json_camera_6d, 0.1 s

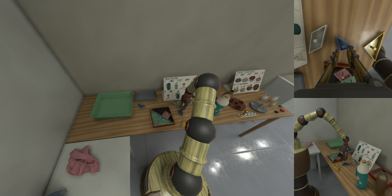R 392 111 1103, -1 65 76, 34 72 -61, 28. Base. Camera 1780, 0 -66 -75
{"arm": {"position": [0.392, 0.111, 1.103], "rotation": [0.942, -0.250, 0.226, 0.337, 0.716, -0.611], "gripper": 0.028}, "base": [0.000, 0.000, 0.000]}

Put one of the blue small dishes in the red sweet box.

{"arm": {"position": [0.393, 0.118, 1.111], "rotation": [0.942, -0.250, 0.226, 0.337, 0.716, -0.611], "gripper": 0.028}, "base": [0.000, 0.000, 0.000]}
